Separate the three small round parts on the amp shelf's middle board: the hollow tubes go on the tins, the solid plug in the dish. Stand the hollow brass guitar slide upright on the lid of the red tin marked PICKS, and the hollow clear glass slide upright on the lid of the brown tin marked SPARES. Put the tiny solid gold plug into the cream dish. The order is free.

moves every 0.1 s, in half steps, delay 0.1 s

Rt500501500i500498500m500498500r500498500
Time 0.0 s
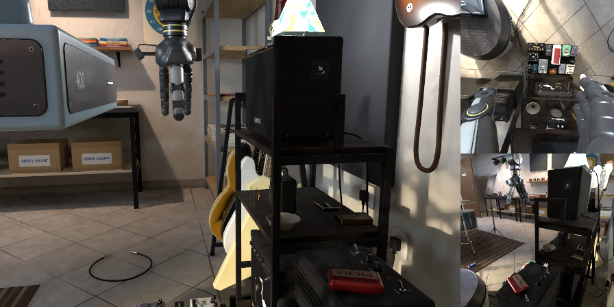C510 R470515502500600500483500599152t500408676i530590678m500590678r470590678e460361424

Rt500491494i500500499m500500499r500500499
Rt500507502i500487504m500487504r500487504
Rt500514505i500487504m500487504r500487504
Rt500517507i500487504m500487504r500487504
Rt500513505i500486503m500486503r500486503
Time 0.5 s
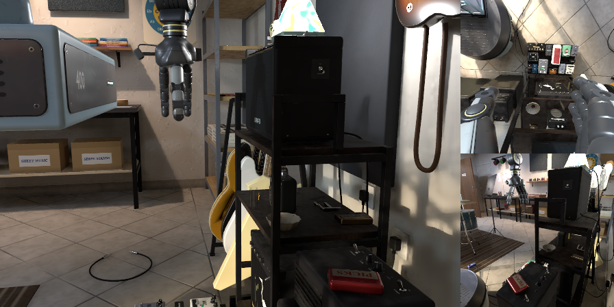C510 R470515502500600500483500599136t500417679i530577682m500577682r470577682e460361424

Rt500509503i500486503m500486503r500486503
Ri500486502m500486502r500486502
Rt500504501i500486502m500490501r500486502
Rt500504500i500486501m500493500r500486501
Rt500504500i500489500m500494499r500486500
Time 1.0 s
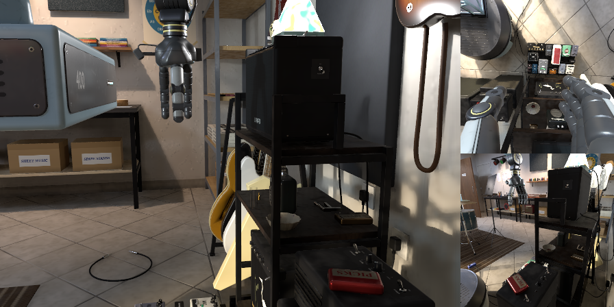C510 R470515502500600500483500599109t500426682i530555685m500559685r470555685e460361424

Rt500504500i500493500m500495500r500486500
Rt500506500i500494499m500495499r500486499
Rt500507500i500495499m500495499r500487499
R500502500t500508500i500496499m500496499r500487498
R500512500t500508500i500496499m500496499r500487498e500512500
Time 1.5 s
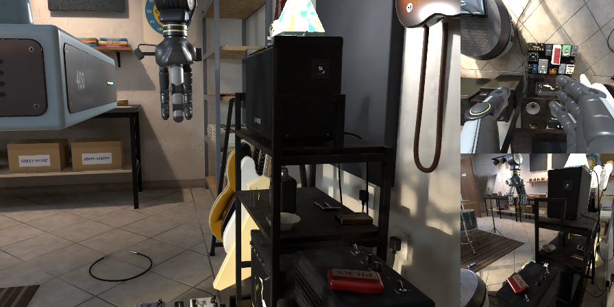C510 R470515502500600500483500599092t500435682i530545684m500550683r470534684e460361424

R500524500t500509500i500496499m500496499r500487498e500526500
R501536498t500508499i500496499m500496499r500487497e499538497
R500544500t500508499i500496499m500496499r500487497e500544500
R500554500t500507498i500496498m500496498r500487496e501550505
R500554500t500508498m500496499r500488496e501548505
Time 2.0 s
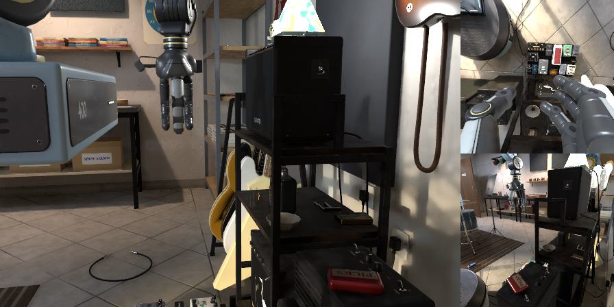C510 R470525502500600500483500599074t500447681i530539682m500544681r470514680e460371424

R501548498t500508497i500497498m500496498r500488495e501546503
R499542497t500508497i500496498m500496498r500488494e500544500
R500544500t500508497i500496498m500496498r500488494e500544500
R500544500t500507497i500496498m500497498r500489494e500544500
R500544500i500496498m500498499r500489493e500544500
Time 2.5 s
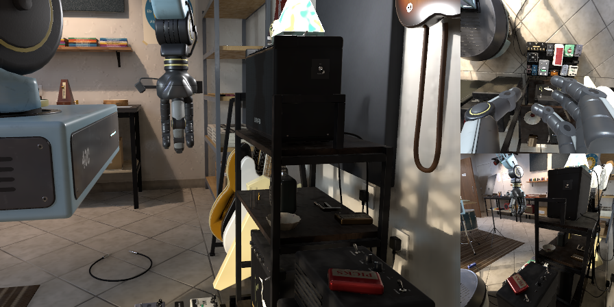C510 R470537502500600500483500599055t500459677i530533679m500538679r470496671e461383425

R498540499r500489493e499542497
R500544500t500501500r500490493e500544500
R500544500r500492494e500544500
R500542500r500495495e500544500
R500540500r500497496e499542497
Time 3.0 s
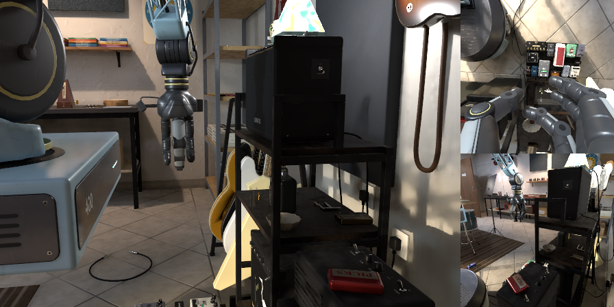C510 R469549502500600500483500599052t500461676i530531678m500537678r470482661e461394425

R501542498r500498496e501544498
R501546498r500498496e500544500
R500540500r500498496e498542499
R500532500r500498496e497538494
R500518500r500498496e500526493
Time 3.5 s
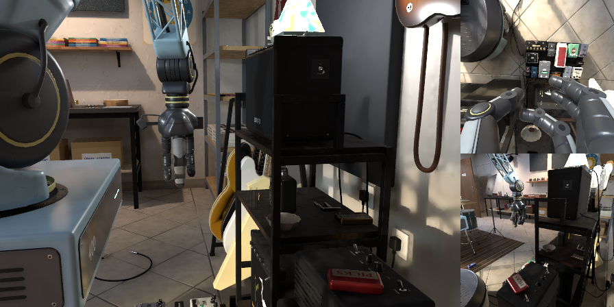C510 R470559502500600500483500599052t500461676i530531678m500537678r470478655e460405424

Rr500498496
R500500500r500498496
Rr500499496
Rr500499496
Rr500499496
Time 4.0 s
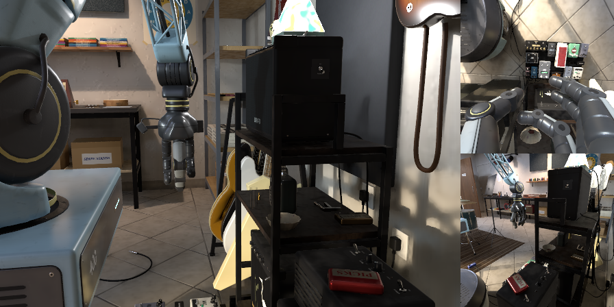C510 R470560502500600500483500599052t500461676i530531678m500537678r470476647e460406424

R500500500502502501500r500499496
R499502502503506502500r500499496
R499504506507514504500r500499496
R498506511511524504500r500499496
R496508514517534507500r500499496
R494512518520544509500r500499496
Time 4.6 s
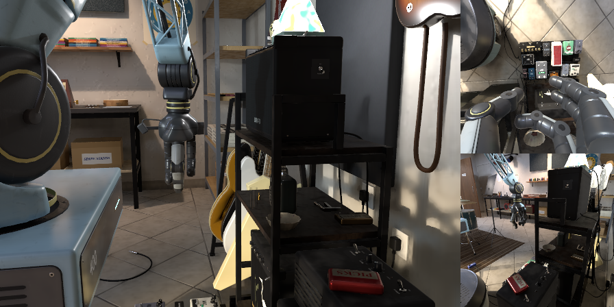C510 R469561504497600508499492600052t500461676i530530678m500537678r470474641e461406423

R495516520523552511500r500500496
R495514525524556510500r500500496
R496514523524556510500r500500496
R497514526524556510500r500500496
R501516526524554510500r500500496
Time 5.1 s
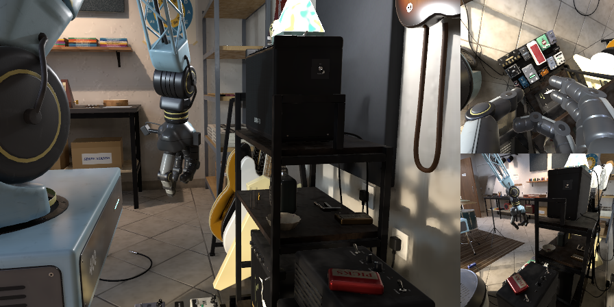C510 R468565511498595530547475585052t500461676i530530678m500537678r470474634e459405423

R500514523523552509500r500500496
R502514524522552506500r500500496
R505514526522554506500r500500496
R506514529523552504500r500500496
R512516528524552502500r500500496
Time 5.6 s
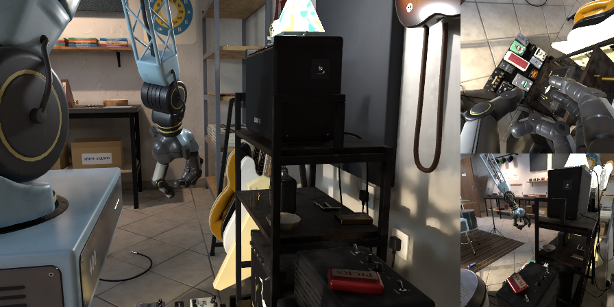C510 R469568519510588546581466548052t500461676i530530678m500537678r470474628e452408428

R512516528522550501500r500500496
R516516528523550500500r500500496
R520514530524550498500r500501496
R520514533525550496500r500501496
R524516535526550495500r500501497
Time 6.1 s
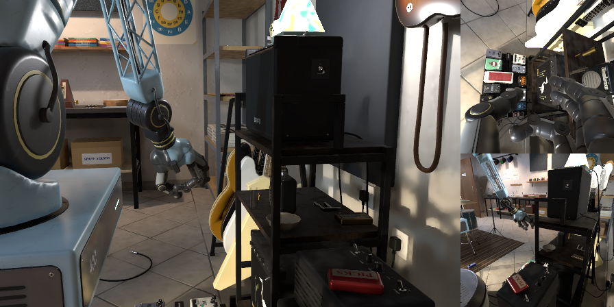C510 R475572527532578554592461500052t500461676i530530678m500537678r470474621e440415438

R525518536527550493500
R530518536530548492500r500500499
R532516537531548490500
R537518536531548490500
R539518537532548489500
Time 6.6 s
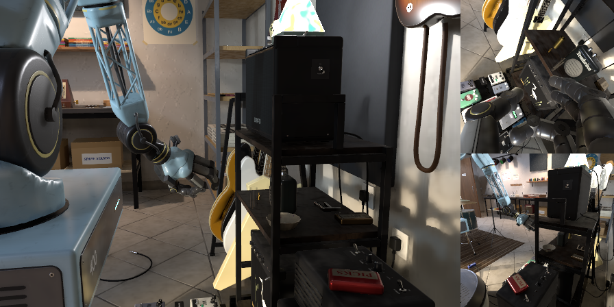C510 R484576536560561552579463452052t500461676i530530678m500537678r470475619e430429451

R541520538536548486500
R540518539539548485500
R541518540540546484500
R548516542542546483500
R546518541544546484500
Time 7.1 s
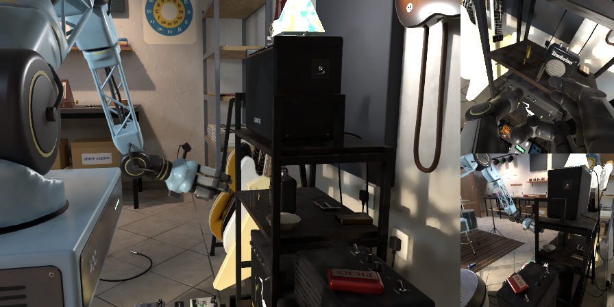C510 R496579545585537537547478414052t500461676i530530678m500537678r470475619e424452465

R540518535540540486500
R530516529533530487500
R523510520524520491500
R514506513516512493500
R508500507
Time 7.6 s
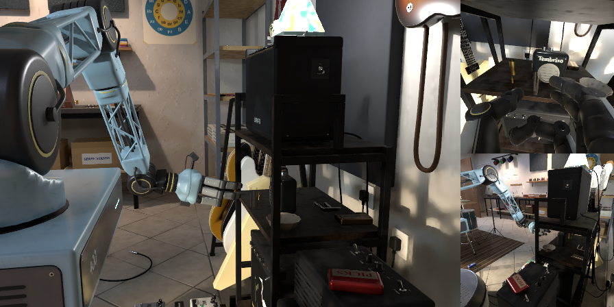C510 R504582551595521522522499403052t500461676i530530678m500537678r470475619e425471473

hold
R500498500500500500500
hold
hold
R514500504
R530504508
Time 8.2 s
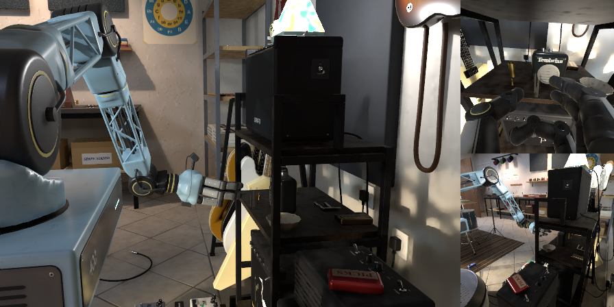C510 R504582552596520521522500402052t500461676i530530678m500537678r470475619e425472474

R546506508e519514507
R552508510e524516507
R547506511e522514506
R539506509
R526502506
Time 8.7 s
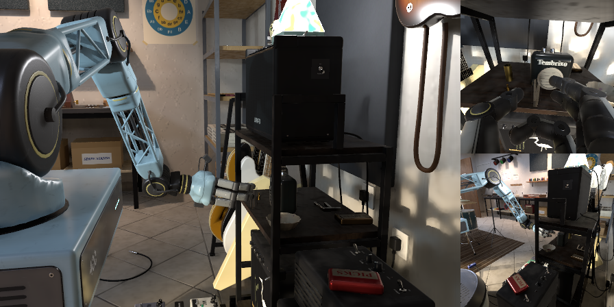C510 R515584554596520521521500402052t500461676i530530678m500537678r470475619e431476475

R520502505
R510502503
hold
hold
hold
Rt500506501i500496500m500497501
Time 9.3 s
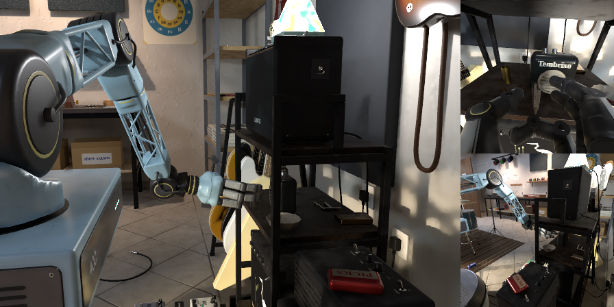C510 R519585555596520521522500402052t500461676i530530678m500537678r470475619e433476475

Rm500492499
Rt500506501
Rt500507500m500492498
Rt500508500m500493498
Rt500508499m500493498
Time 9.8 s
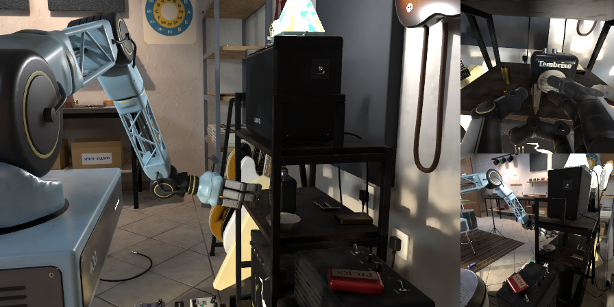C510 R519585555596520521522500402032t500471677i530527678m500527676r470475619e433476475

Rt500508499m500493498
Rt500506499m500493498
Rm500493498
Rt500503500m500493498
Rt500505500m500493498
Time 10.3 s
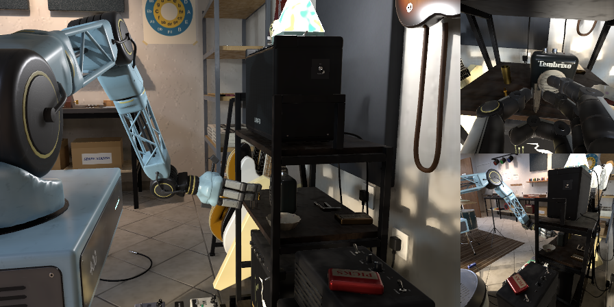C510 R519585555596520521522500402018t500477676i530527678m500519674r470475619e433476475

Rt500507499
R500498500t500509498m500494498
R500492500t500510497
R502484497t500510496
R505476484t500508496
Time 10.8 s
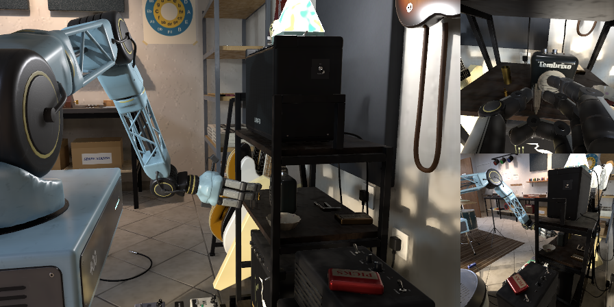C510 R519583555596520521522500402017t500480677i530526678m500520675r470475619e433475475

R509474468501502498500
R519474439502502497500
R527476414500504496500e490458485
R533476404500504496500e490460485
R531480414501504494500
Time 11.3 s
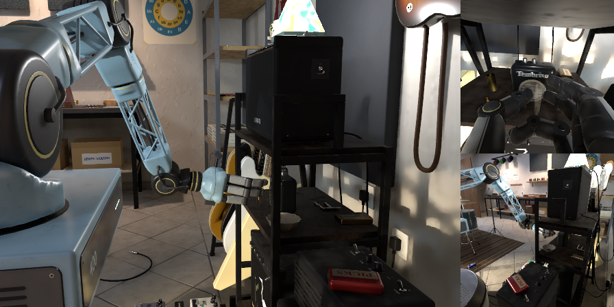C510 R524577539596518520521500402017t500480675i530526678m500521675r470475619e431465472

R533482427
R533488440500506496500
R541490445500506496500
R552494447500506496500
R556496452502506497500e520502502
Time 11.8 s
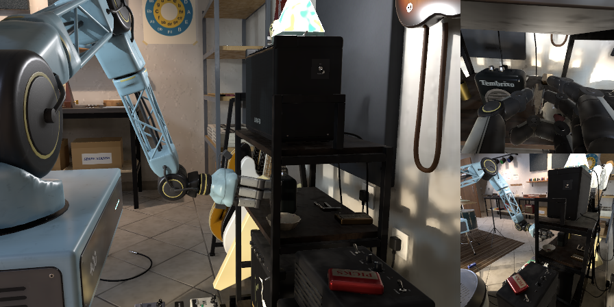C510 R534574522598514517517500401017t500480675i530526678m500521675r470475619e434461470

R556500463501506498500e520508505
R554502471499506497500
R553502477499506497500
R556506484501506498500
R563508491500506500500
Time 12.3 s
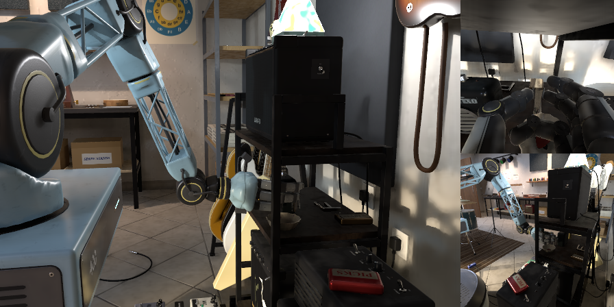C510 R548574515599512512512500401017t500480675i530526678m500521675r470475619e441463471

R572510496
R574506504499502502500e544520505
R576504509e540516503
R572502512500500504500e544512500
R568502514500496504500e543506497
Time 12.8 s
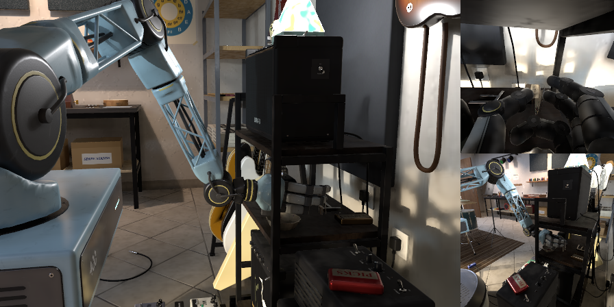C510 R567576516599513509509499400017t500480675i530526678m500521675r470475619e452468472

R564500514501494505500e540502495
R554500515500494507500
R547502516499494506500
R542502515499494506500
R538504515500494504500
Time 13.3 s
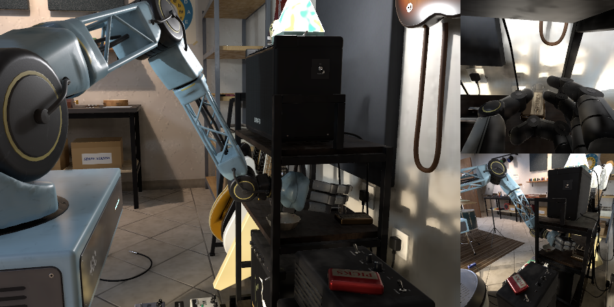C510 R581577520597518513514500401017t500480675i530526678m500521675r470475619e462469471

R531500511500494504500
R524502507
R513500505501498503500
R503500502
hold
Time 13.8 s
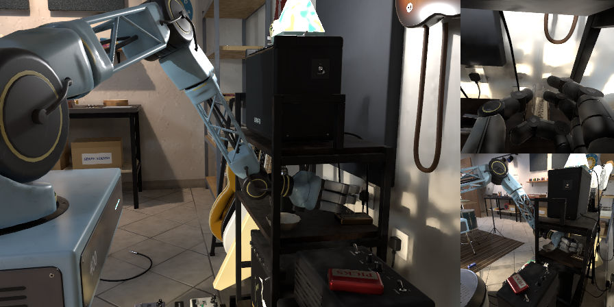C510 R586578522597520516516500401017t500480675i530526678m500521675r470475619e466469470

hold
hold
R500504500
R500510500
R501512498
R501510498
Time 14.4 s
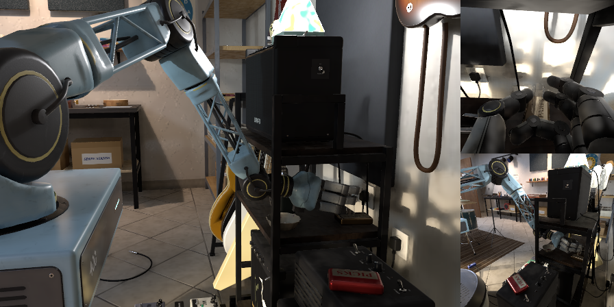C510 R586579522597520516516500401017t500480675i530526678m500521675r470475619e466470471

R501510498
R500500500
hold
hold
hold
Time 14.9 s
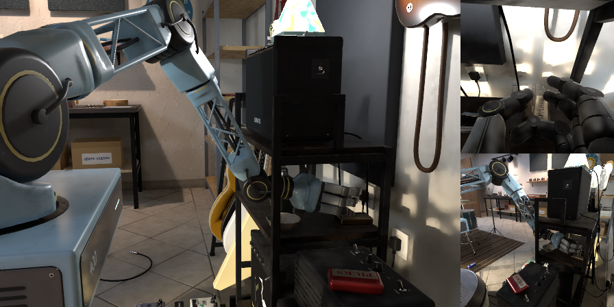C510 R586579522597520516516500401017t500480675i530526678m500521675r470475619e466471471

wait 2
Rt500494500i500504500m500502500
Rt500495499m500503499
Rm500503499
Rt500495499m500503499
R500498500t500492501m500507502
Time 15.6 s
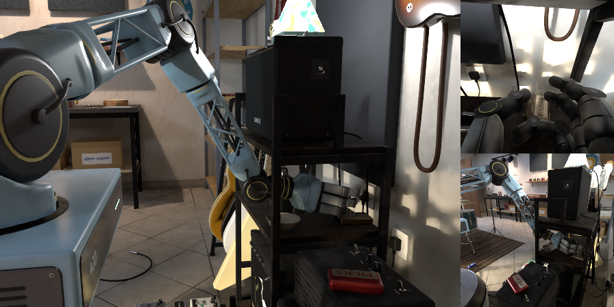C510 R586580522597520516516500401025t500475674i530530678m500524674r470475619e466471471

Rt500491501m500507502
Rt500490501m500507502
Rt500491501m500507502
hold
Rm500504501
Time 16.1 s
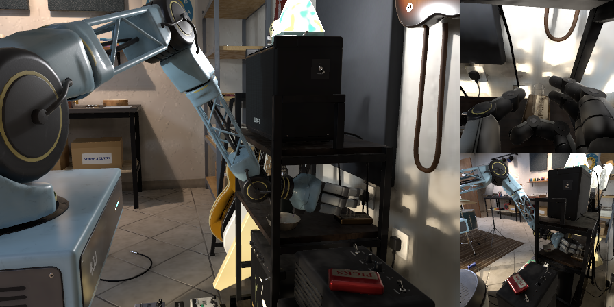C510 R586579522597520516516500401048t500463676i530530678m500534677r470475619e466471471

Rm500502501
hold
R498500499
R488498497
R475496495
R462492490
R453492484500504500500
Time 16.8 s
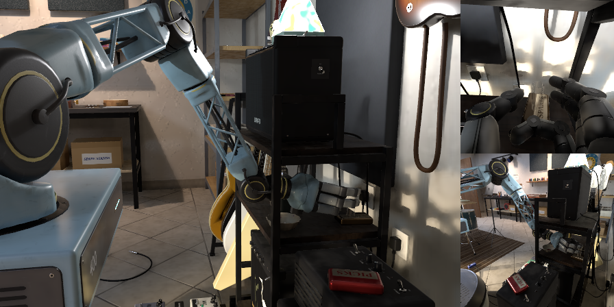C510 R583579521597520516516500401051t500462676i530530678m500536678r470475619e464468471

R446494473498512499500
R444494465498520499500
R440498465500520500500e464490502
R434498473500514500500
R434500482499506502500
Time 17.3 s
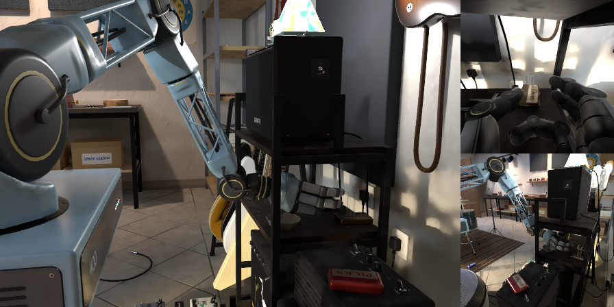C510 R568578514598520505505500400051t500462676i530530678m500536678r470475619e455464470

R436500491
R440502495501498503500
R443504502500496504500
R449500505500496504500e470484496
R449500508500496504500
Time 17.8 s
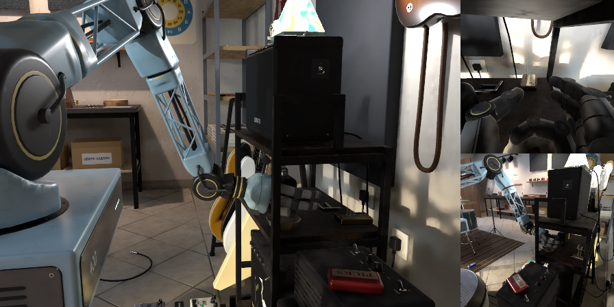C510 R553578512597523506507500400051t500462676i530530678m500536678r470475619e448459469

R447500511500496504500
R450498515499496506500
R448498518499496506500
R447498523499498506500
R444502532499498509500
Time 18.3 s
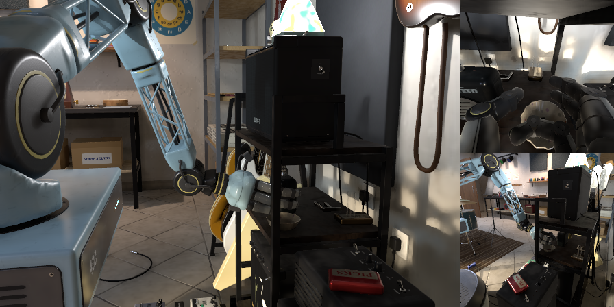C510 R539578516596527510510500401051t500462676i530530678m500536678r470475619e442455468

R442504547498500511500
R442506564499500513500e488502500
R446510580498500515500
R457510590500502516500
R466512598500504516500
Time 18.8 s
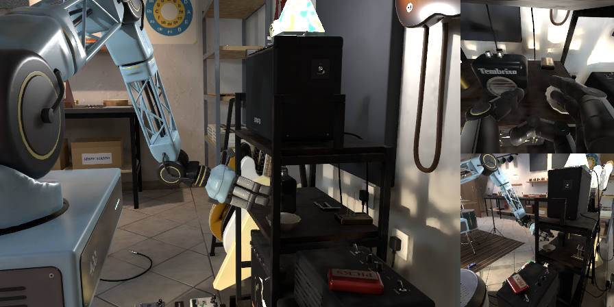C510 R525580532592538509510499401051t500462676i530530678m500536678r470475619e441456468

R475514603499504518500
R478516605499502518500
R482516603500502516500e529558522
R484516599500504516500e522566522
R489516595501504514500
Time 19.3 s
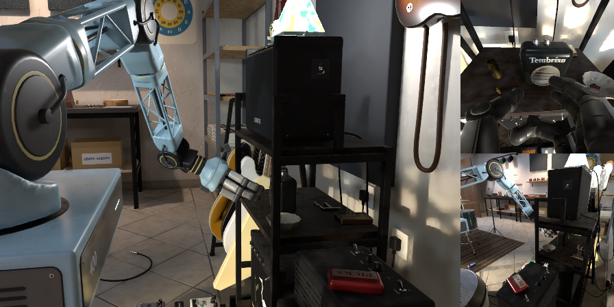C510 R518584558586551505506499400051t500462676i530530678m500536678r470475619e449470473

R496518590499502513500
R501516570501500510500
R510512547500500507500
R509504524
R508504509
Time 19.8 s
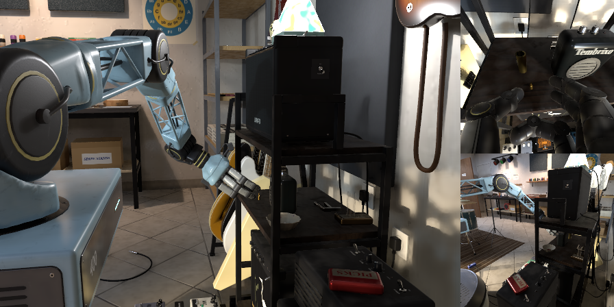C510 R518588576581559501503499400051t500462676i530530678m500536678r470475619e454487477

R506500501
hold
hold
R501500498
hold
hold
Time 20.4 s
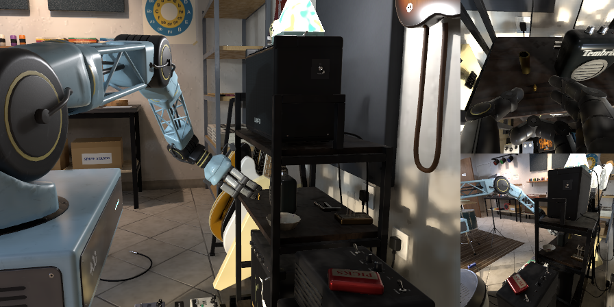C510 R519589577581559502503499400051t500462676i530530678m500536678r470475619e455487477

R509502501
R517506503
R523510504
R520508505
R517508503
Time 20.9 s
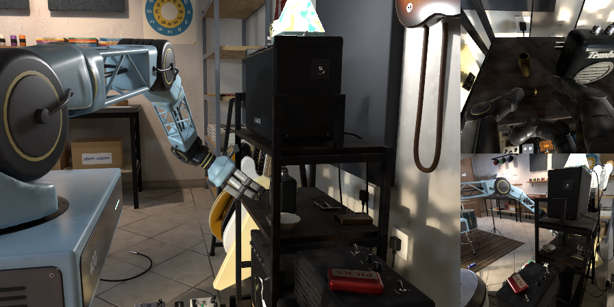C510 R523590578581559502503499400051t500462676i530530678m500536678r470475619e457490477

R511508502
R507506500
R505502499
hold
hold
